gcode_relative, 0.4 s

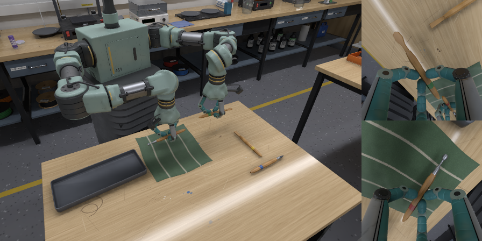R 492 -67 31, 0 0 -100, -97 26 0, 13, tips 0 -17 133, 11 7 132, -11 7 132. L 546 127 75, 0 0 -100, 97 -26 0, 13, tips 0 17 132, 11 -7 132, -11 -7 132. Base. Camera 1031 -472 628, -60 52 -61, 66 75 0

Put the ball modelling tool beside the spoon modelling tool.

T1 G91 G1 X0.6 Y1.0 Z-6.9 A0.0 B0.0 C0.0 S0.3
T2 G91 G1 X0.0 Y0.0 Z0.0 A0.0 B0.0 C0.0 S0.5
